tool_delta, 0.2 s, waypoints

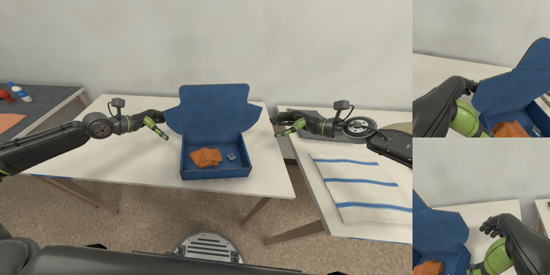R 276 379 396, -80 59 9, 11 0 99, 72, tips 15 5 125, 21 90 125, 5 92 125, -12 91 121, -28 96 107. L -151 382 401, 81 59 0, 0 0 -100, 96, tips 15 12 123, 21 -106 124, 4 -106 125, -13 -107 122, -28 -104 103. Base. Head 5 48. Camera 1354, 0 74 67, 100 0 0

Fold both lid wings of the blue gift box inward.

R513521496498499501495t500503500i500497500m500496500r500496500l501493503 L506492497506498496500t501500500i500501500m500500500r500500500l500499500 B500500500
